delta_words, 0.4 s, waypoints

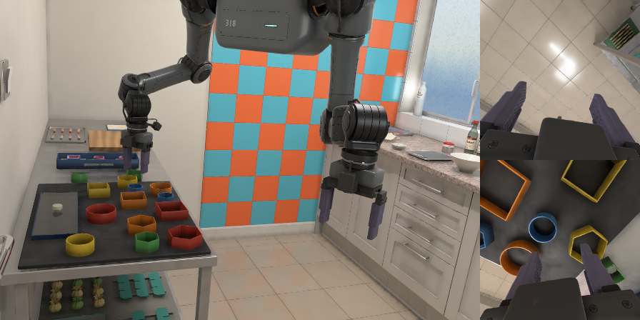R -308 432 1406, 0 100 0, -90 0 43, 58. L 249 334 825, 0 100 0, -79 0 61, 94. Base. Camera 524, 2 26 97, 100 -9 0

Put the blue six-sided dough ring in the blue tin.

R right 112 down 20 near 95 cw 17 L right 0 B500500500
